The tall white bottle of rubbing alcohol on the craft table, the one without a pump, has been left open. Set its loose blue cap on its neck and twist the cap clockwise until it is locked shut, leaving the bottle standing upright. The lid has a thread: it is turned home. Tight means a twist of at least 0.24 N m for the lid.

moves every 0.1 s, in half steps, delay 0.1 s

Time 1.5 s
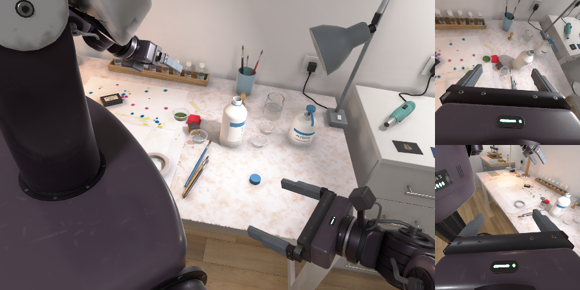C542 R535609328425532558557488581110e565598213 L475607439552564556583476450110e371581379

R499542498e501546502 L499540498e502544503
R499538498e501544502 L499536498e503544505
R498530497e502542503 L499530498e504544507
R498518497e501530502 L499518498e504530507
hold
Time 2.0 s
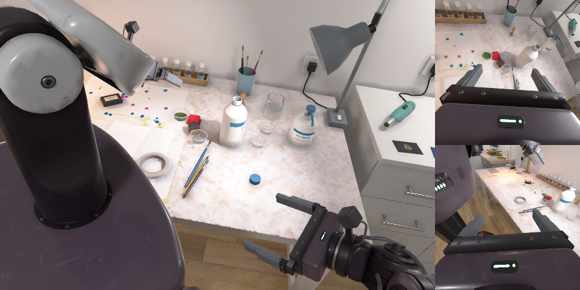C542 R535617328425532558557488581110e565609213 L475615439552564556583476450110e372593380

hold
R499500498
hold
hold
L519502501494502501494
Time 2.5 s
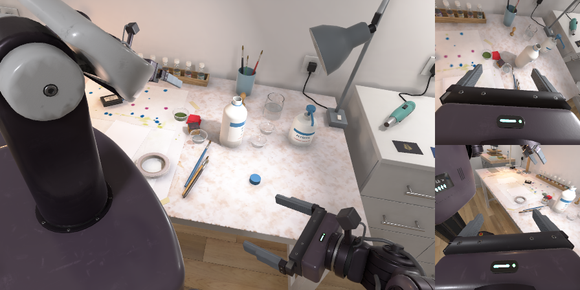C542 R535617328425532558557488581110e565609213 L475615439552565556583476450110e372593380

L540506502486504503485
L566510506477506504500
L586510509473508506476
L596512510474512510500
L597512509476512511489
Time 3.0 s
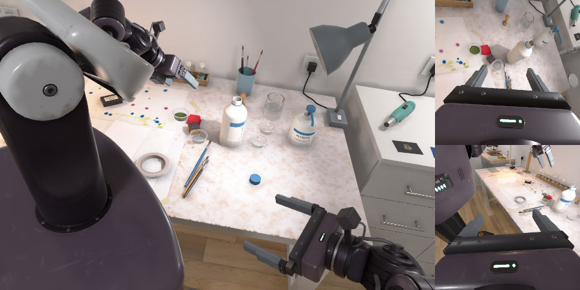C542 R536617328425532558557488581110e565610213 L497619442551579535581470450079e391589404

L585508507485512511500
Re501500502 L568506507495510512500e588488544
L562506508498508513491e578468531
L571506515503510517500e590458529
L584516521507514524493e613452525
